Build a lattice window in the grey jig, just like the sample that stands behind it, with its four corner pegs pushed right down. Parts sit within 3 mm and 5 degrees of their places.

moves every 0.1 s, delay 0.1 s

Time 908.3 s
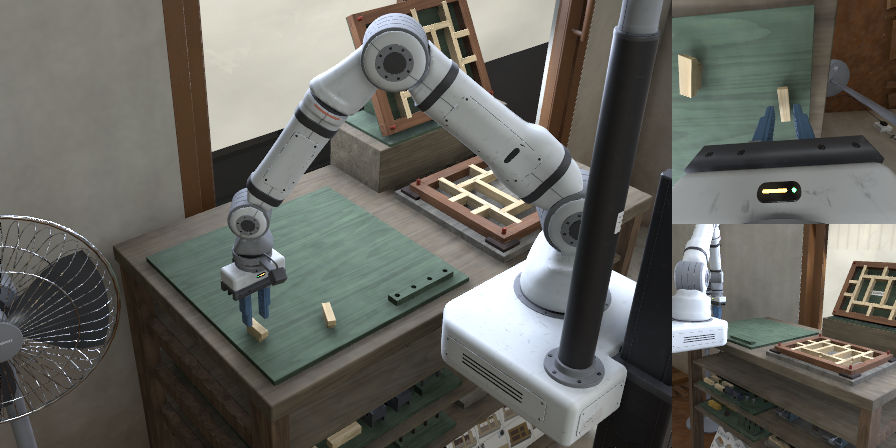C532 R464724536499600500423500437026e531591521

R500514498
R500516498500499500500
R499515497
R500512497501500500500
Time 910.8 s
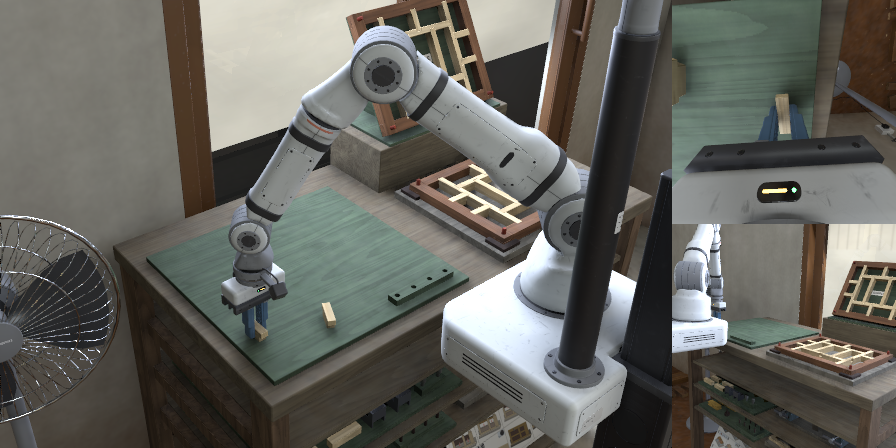C532 R464732536499600501423500436015e527596521

R504472500
R510468504
R523470512
R536476521500501499500
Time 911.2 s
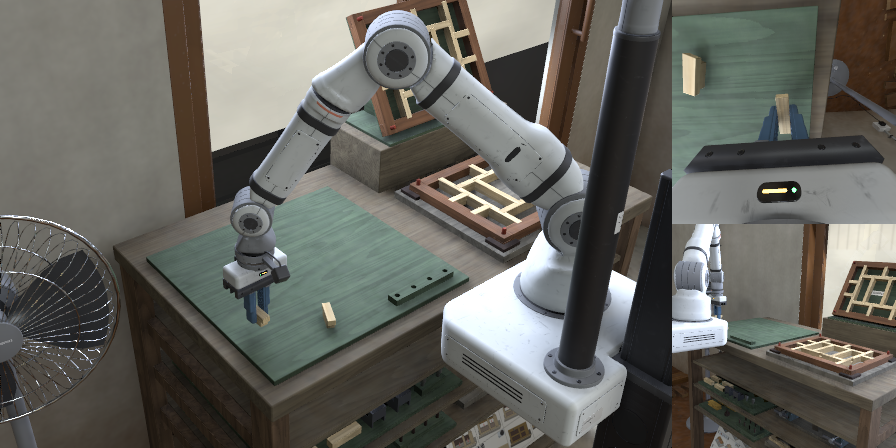C532 R465722537499600501423500436015e533589521

R545485528
R547493530
R547498529
R547500529
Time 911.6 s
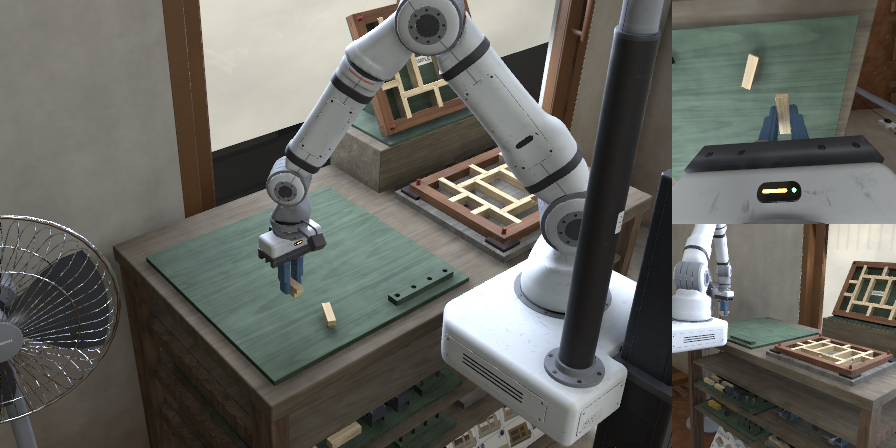C532 R483715549499600500423499436015e545578527

R548500530
R548500530
R547500530
R547501529
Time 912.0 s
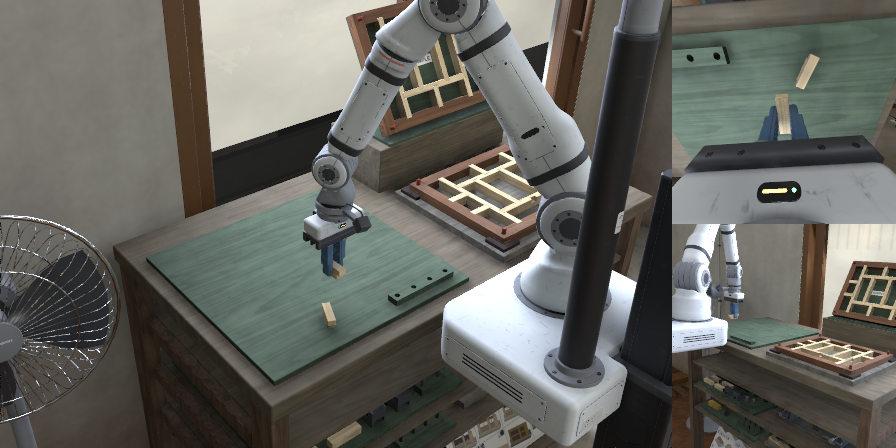C532 R502714563499600500423499436015e555573535

R547500530
R548500530
R548500531
R548501531
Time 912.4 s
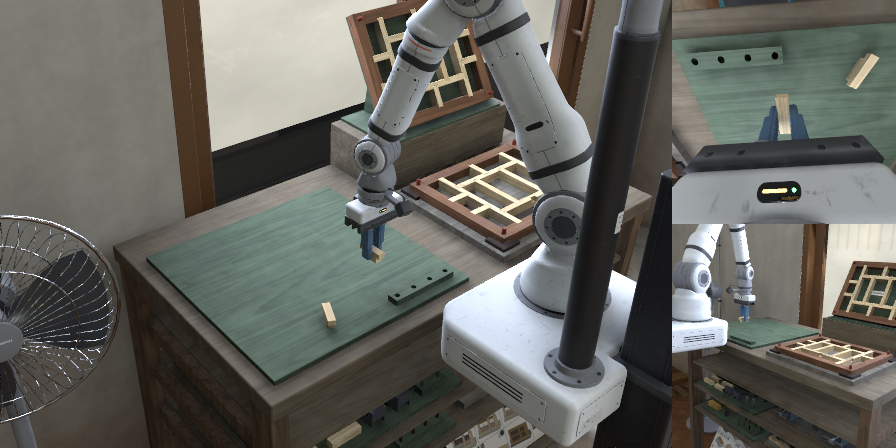C532 R522714576499600500423499436015e565570542

R548500531
R548500531
R548500531
R549501531
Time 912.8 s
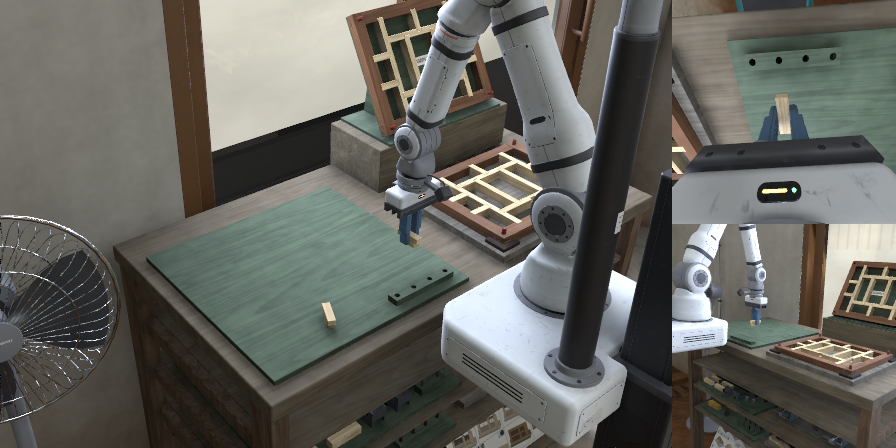C532 R542714589499600500423500436015e575568550

R549501532
R549500532
R549500532
R549500533
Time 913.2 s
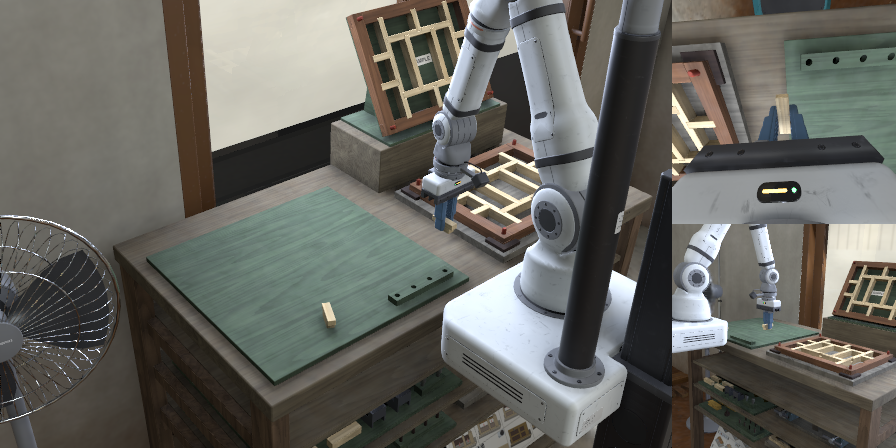C532 R562714603500600501423500436015e586568557

R550501533
R550501533
R550501533
R550500533
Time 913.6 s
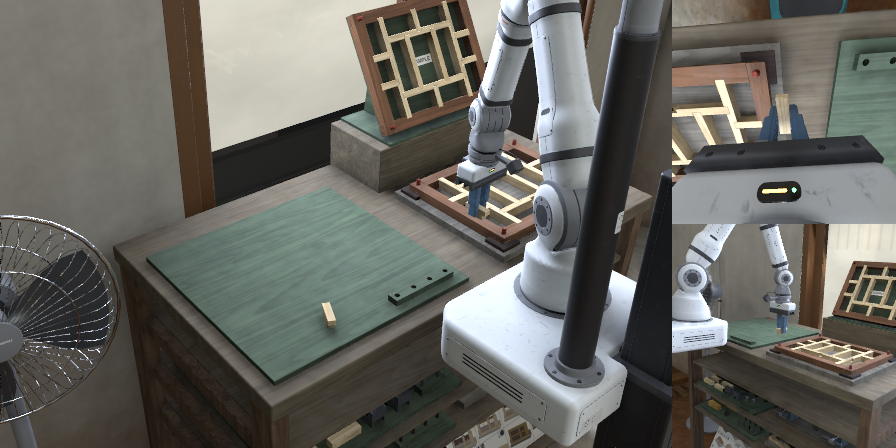C532 R582714617500600501423500436015e597570564

R550501533500501500500
R550501532
R550502533
R549504532
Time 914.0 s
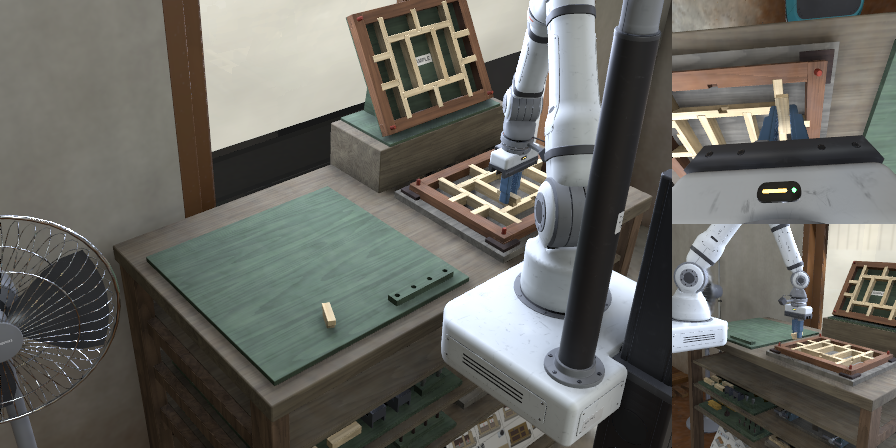C532 R602714630500600501422500437015e607574571

R545506528
R538508523
R527513516
R516517509
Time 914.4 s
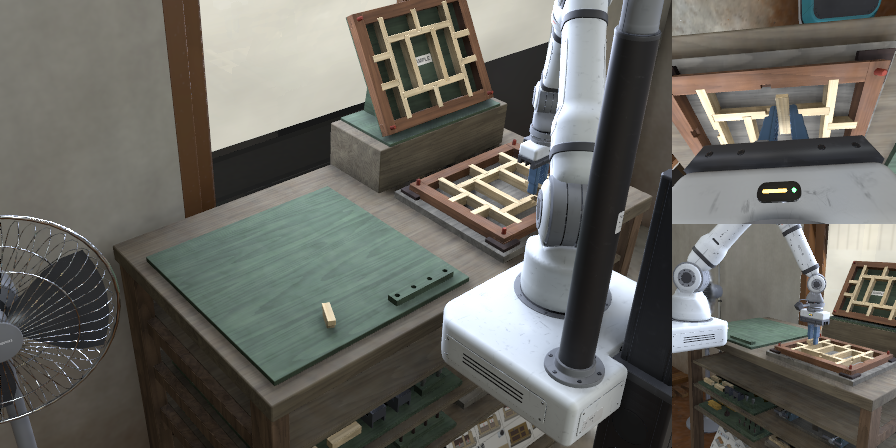C532 R621717643500600500422500437015e618582580

R508516504
R504511500
R502505498
R501502498
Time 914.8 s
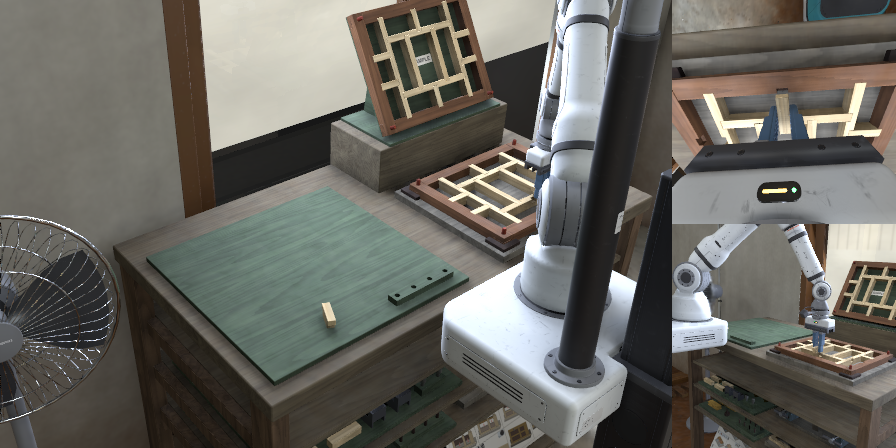C532 R624722645501600501422501437015e620585583

hold
hold
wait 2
R503500499
hold
